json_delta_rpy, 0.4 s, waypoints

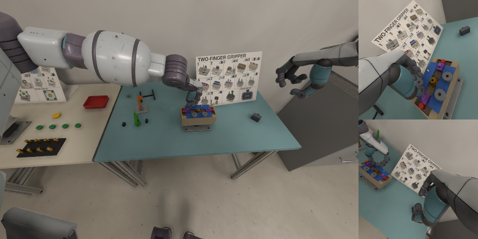R 614 -296 302, 1 0 -100, 90 43 0, 13, tips 24 34 133, 26 82 135, 9 54 93. L 672 33 133, 1 -1 -100, -92 38 -1, 27, tips 22 -34 153, 34 -82 155, 9 -82 154. Base. Head 11 51. Camera 201 16 564, 62 12 -77, 18 -98 0

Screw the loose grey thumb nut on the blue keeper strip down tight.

{"right": {"position": {"x": -0.2, "y": -1.4, "z": -1.7}, "rotation": {"roll": 0.0, "pitch": 0.1, "yaw": 0.0}, "grip": 0.12, "thumb": {"thumb_x": 0.1, "thumb_y": 0.0, "thumb_z": 0.0}, "index": {"index_x": -0.5, "index_y": 0.6, "index_z": 0.4}, "middle": {"middle_x": 0.0, "middle_y": 0.0, "middle_z": 0.1}}, "left": {"position": {"x": 0.0, "y": -1.6, "z": -3.0}, "rotation": {"roll": 0.4, "pitch": -0.5, "yaw": 45.3}, "thumb": {"thumb_x": -0.1, "thumb_y": -0.1, "thumb_z": 0.0}, "index": {"index_x": 0.0, "index_y": 0.2, "index_z": 0.0}}, "base": {"forward": -0.1, "left": -0.1, "turn_left": 0.0}}
